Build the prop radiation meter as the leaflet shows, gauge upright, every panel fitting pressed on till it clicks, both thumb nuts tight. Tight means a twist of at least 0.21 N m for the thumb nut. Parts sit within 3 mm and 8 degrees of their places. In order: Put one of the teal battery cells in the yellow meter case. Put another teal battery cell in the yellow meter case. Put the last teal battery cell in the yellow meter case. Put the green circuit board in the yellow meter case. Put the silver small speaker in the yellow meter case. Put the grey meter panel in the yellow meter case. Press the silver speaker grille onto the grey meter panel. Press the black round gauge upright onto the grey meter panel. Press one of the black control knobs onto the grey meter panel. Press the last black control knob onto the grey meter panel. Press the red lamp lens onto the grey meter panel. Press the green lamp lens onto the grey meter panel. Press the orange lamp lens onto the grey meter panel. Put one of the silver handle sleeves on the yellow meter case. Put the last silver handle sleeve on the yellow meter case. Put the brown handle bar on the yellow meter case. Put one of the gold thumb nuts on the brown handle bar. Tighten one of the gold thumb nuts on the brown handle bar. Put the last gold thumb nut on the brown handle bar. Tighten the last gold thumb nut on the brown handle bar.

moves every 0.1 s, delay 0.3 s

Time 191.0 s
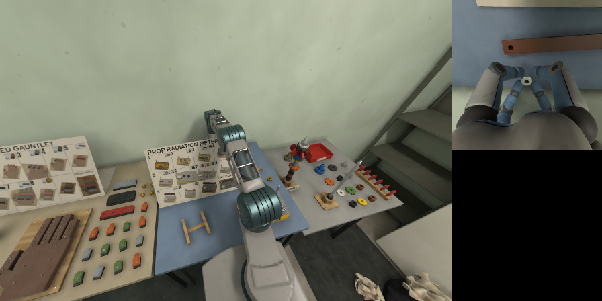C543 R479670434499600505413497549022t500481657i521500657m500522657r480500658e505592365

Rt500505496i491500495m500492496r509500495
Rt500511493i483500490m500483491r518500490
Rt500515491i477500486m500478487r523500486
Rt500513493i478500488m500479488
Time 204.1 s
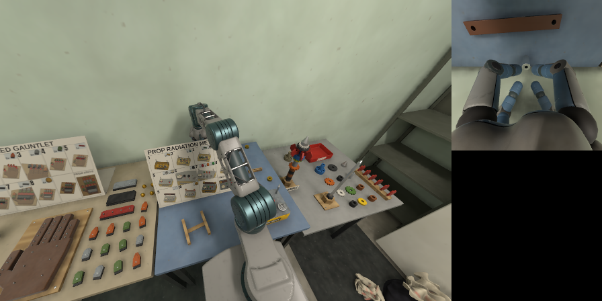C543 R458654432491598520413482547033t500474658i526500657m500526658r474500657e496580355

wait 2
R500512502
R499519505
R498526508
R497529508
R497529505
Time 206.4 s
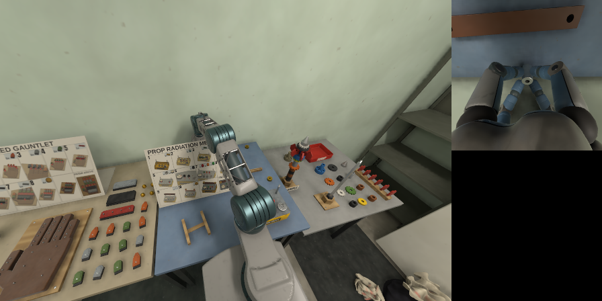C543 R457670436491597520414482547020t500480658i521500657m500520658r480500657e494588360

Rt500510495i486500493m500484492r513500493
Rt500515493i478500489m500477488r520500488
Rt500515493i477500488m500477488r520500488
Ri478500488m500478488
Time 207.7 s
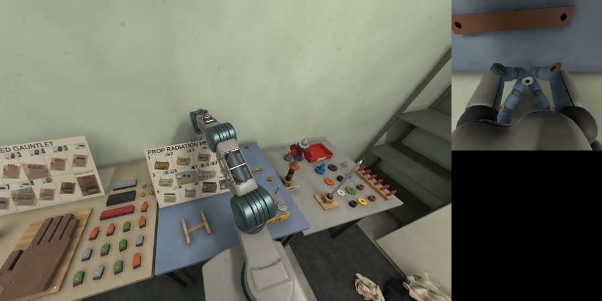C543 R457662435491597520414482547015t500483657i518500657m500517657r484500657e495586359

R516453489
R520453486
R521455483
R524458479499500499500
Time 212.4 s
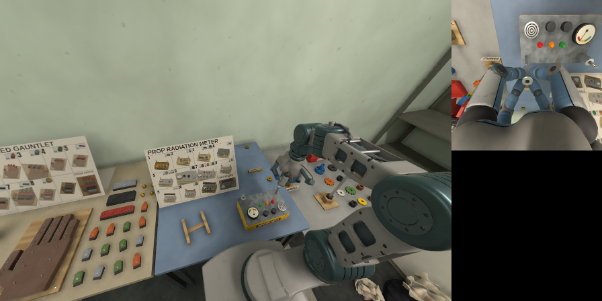C543 R562635349496599509413492548015t500483657i518500657m500517657r484500657e572551273

Rm502479488
Rm502479488
R500506500m502479488
R500510500m503479488
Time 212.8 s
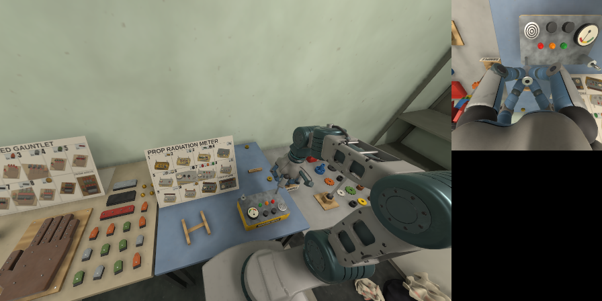C543 R562637348496599510413491548015t500483657i518500657m500517657r484500657e572551274

R500515500m503479488
R500520499m503479488
R499524500m503479488
R499527500m503479488
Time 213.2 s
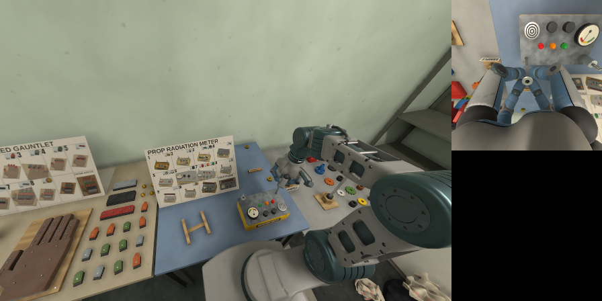C543 R562638348496599510413491548015t500483657i518500657m500517657r484500657e572551274

R499527500m503479488
R499524499m503479488
R499520499m503479488
R500517499m503479488
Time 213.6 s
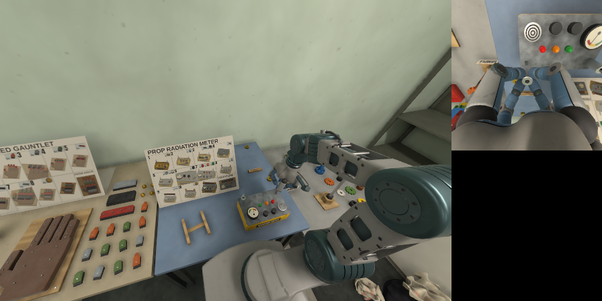C543 R561645348496599509413492548015t500483657i518500657m500517657r484500657e571551277

R500513499i479499488m503479488r520499488
R500509499t501513493i479499488m503479488
Rt501513493m503479488r520499488
Rt501513493m503479488r520499488
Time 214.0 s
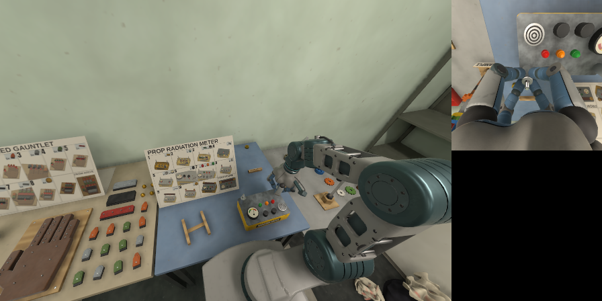C543 R562652348496599510413492548015t500483657i518500656m500517657r484500657e571552281

Rt501513493m503479488r520499488
Rt501513493m503479488r520499488
Rt500507497i489500495m501489495r510500495
R499504500t500500501i501500500m500499500r501500500
Rt500498500i502500500m500502500r498500500
R500503500t500496500i504500500m500504500r496500500
R500499500t500489499i510500500m500510499r489500499
R500492499t500479499i519500500m500520499r478500499
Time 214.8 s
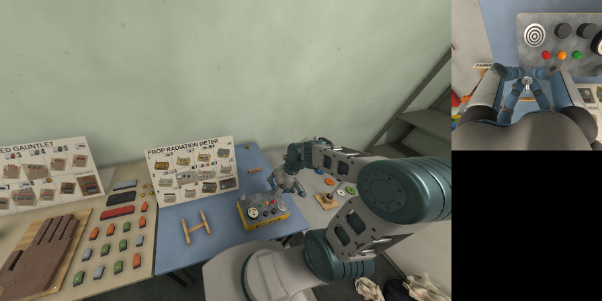C543 R562653348496599510413492548017t500482658i519500657m500518658r483500657e571552281

R500484499t500483500i516500500m500517500r482500500
R499477501i510500500
R499473502t500498501
R500474501
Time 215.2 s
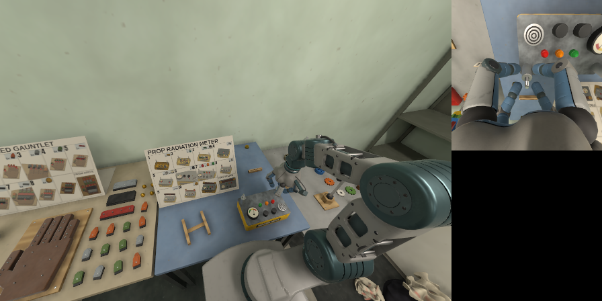C543 R562649348496599510413491548047t500466657i532500657m500532657r468500657e571552279

R501479501
R501485501
R500492501
hold
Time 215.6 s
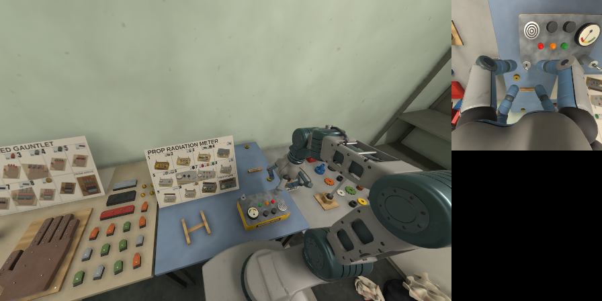C543 R561637349496599510413491549059t500461658i538500657m500539657r461500657e572552274

hold
hold
hold
hold
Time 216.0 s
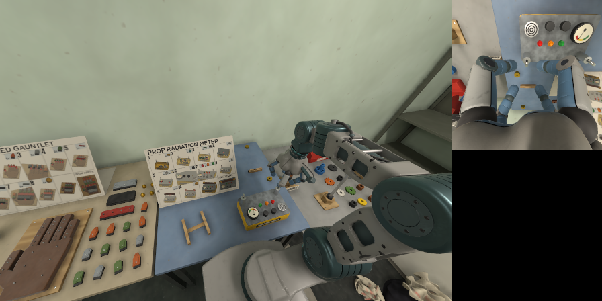C543 R562632349496599510413491548059t500461658i538500657m500539657r461500657e572552273

R499505502500501500500
R497504507500502501500
R495504515500504502500
R493504524500506503500
R490504532501508504500
R486503538501510504500
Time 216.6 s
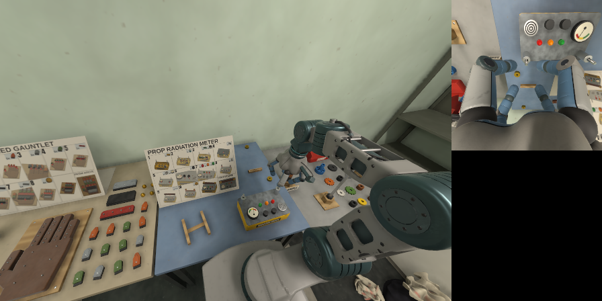C543 R561632350495599510414491550059t500461658i538500657m500539657r461500657e571552274

R483503542500512505500
R481504547500513507500e488503544
R479505550500513508500e485503546
R476505551500514508500e484504546
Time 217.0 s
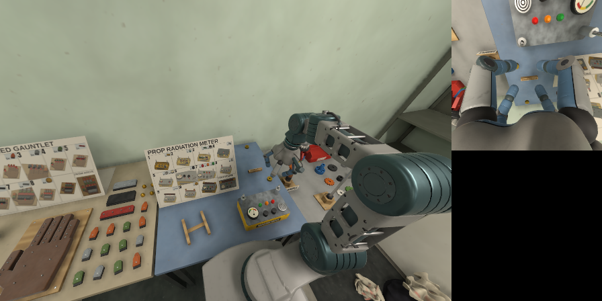C543 R557631363491599511420487559059t500461658i538500657m500539657r461500657e570552286

R475505549500515507500e484505546
R475505547499515508500e484506544
R474506544499514508500e483507542
R475507540498514508500e483507538
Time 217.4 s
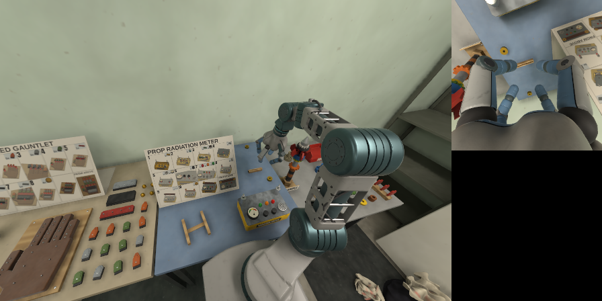C543 R548631383483598512435480574059t500461658i538500657m500539657r461500657e564553306

R476507535498513507500e484507534
R478507530498511507500e486507529
R481507524498510506500e487507524
R484507519499509505500e489506518
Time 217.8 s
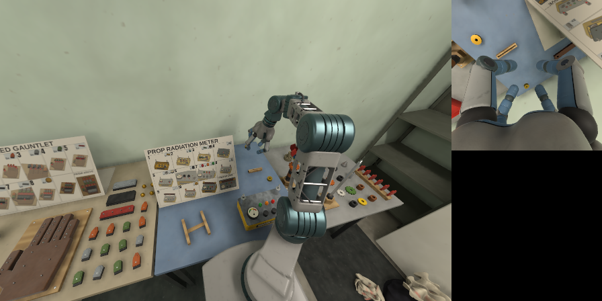C543 R537631402475596514455476586059t500461658i538500657m500539657r461500657e557556324

R487507514499507504500e491505513
R491506509499504503500e494504509
R496506505500502502500
R499505502
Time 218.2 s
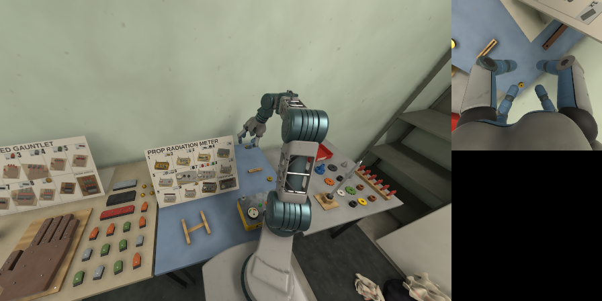C543 R529632413469594515471476593059t500461658i538500657m500539657r461500657e552559335

R500505500500500500500
hold
hold
R499505500
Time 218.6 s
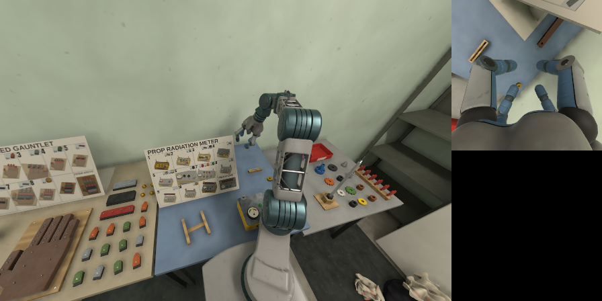C543 R526632415467593515476476594059t500461658i538500657m500539657r461500657e550560338

R493505505499503500500
R484507511497506499500
R475509515495509498500
R468511516494512497500
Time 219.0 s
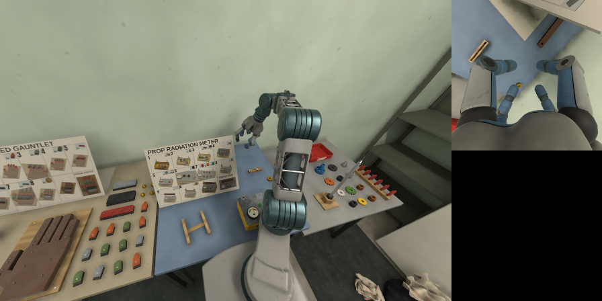C543 R526632416467593515475476594059t500461658i538500657m500539657r461500657e550560338

R461514516493515496500
R454519514492517494500
R451524508492518492500
R451528502493518491500
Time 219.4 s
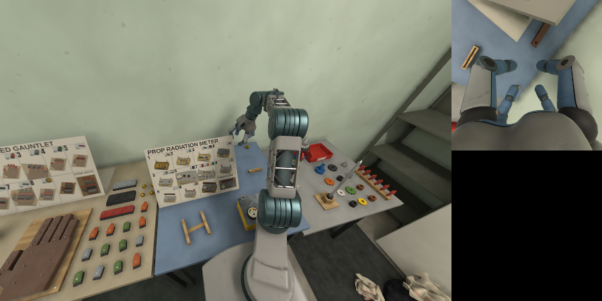C543 R517634421471595513487483598059t500461658i538500657m500539657r461500657e543563345

R454531496494517490500
R455533492495516490500
R457534488496515491500
R461534486497514493500
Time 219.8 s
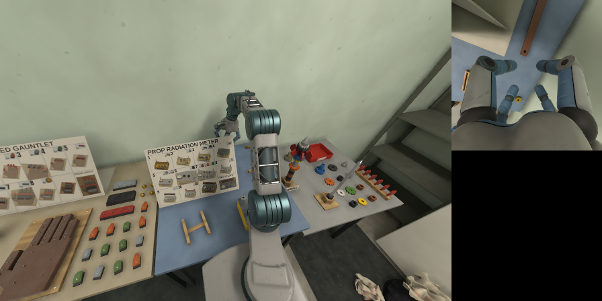C543 R500640424481598507508494599059t500461658i538500657m500539657r461500657e526569352

R466531487498511495500
R472527489498509496500
R479521491499507498500
R486517493500505499500
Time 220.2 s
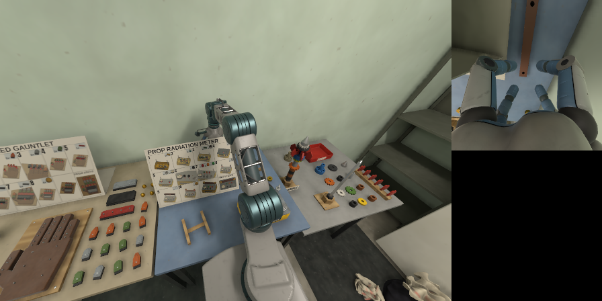C543 R480654420496600502533500594059t500461658i538500657m500539657r461500657e509573354

R493511496
hold
hold
hold
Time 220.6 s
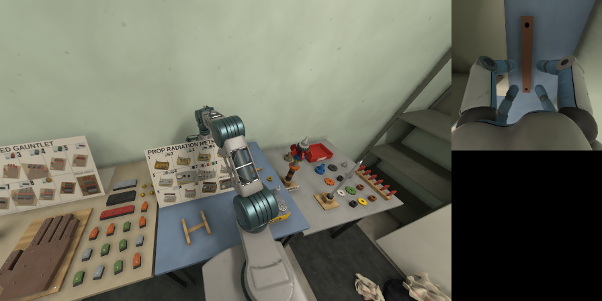C543 R471661416500600500543500590059t500461658i538500657m500539657r461500657e501576354

hold
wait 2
R500511500
R500518500
R500524500
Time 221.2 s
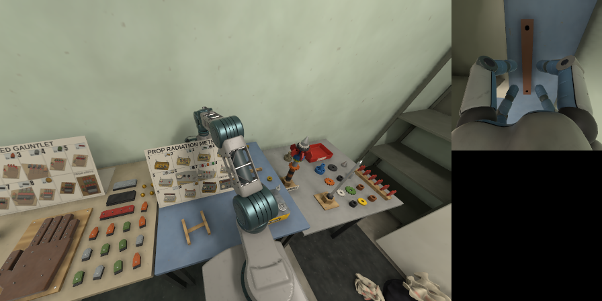C543 R470662416500600500543500590059t500461658i538500657m500539657r461500657e500576354

R500527501
R501526501
R500523501
R500519500
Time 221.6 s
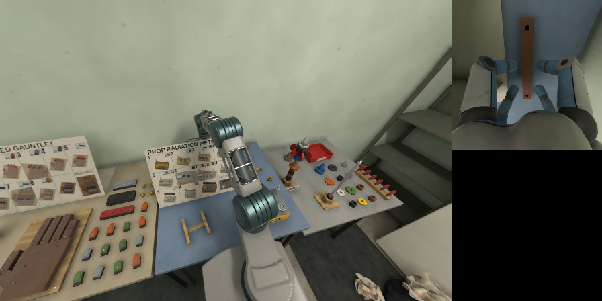C543 R470668416500600500543500590059t500461658i538500657m500539657r461500657e500578355

R499516499
R499511499
hold
hold
